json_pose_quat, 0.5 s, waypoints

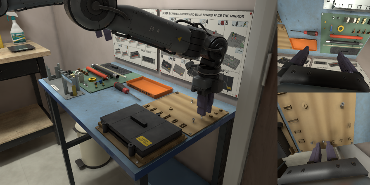R 394 -335 38, 0 0 -100, 100 -1 0, 20. L 323 170 235, 19 -2 -98, 12 99 0, 94. Base. Camera -147 -679 385, 56 72 -41, 78 -62 -3
{"right": {"position": [0.394, -0.335, 0.038], "rotation": [0.002, -0.710, -0.704, 0.001], "gripper": 0.020}, "left": {"position": [0.323, 0.170, 0.235], "rotation": [0.095, 0.060, 0.994, -0.005], "gripper": 0.094}, "base": [0.000, 0.000, 0.000]}

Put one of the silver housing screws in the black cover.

{"right": {"position": [0.395, -0.334, 0.020], "rotation": [0.001, -0.711, -0.704, 0.000], "gripper": 0.017}}
